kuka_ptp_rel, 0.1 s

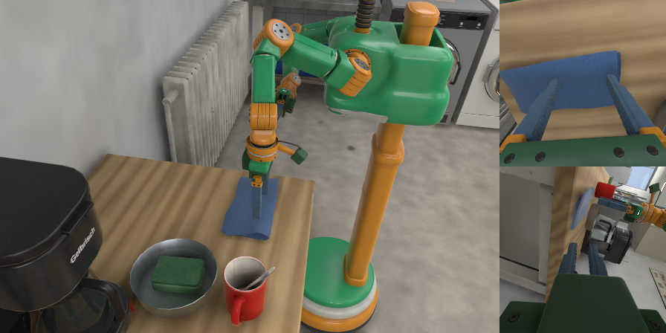R joints 71 35 -119 121 -72 -18 31, 272 112 917, 13 97 -20, -14 22 97, 17. L joints 119 12 110 100 63 63 77, 246 431 908, 0 -1 -100, 5 100 -1, 70. Torso joints 770. Camera 145 1094 1516, 15 -78 -60, -98 -20 1

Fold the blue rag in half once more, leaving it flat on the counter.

; hold
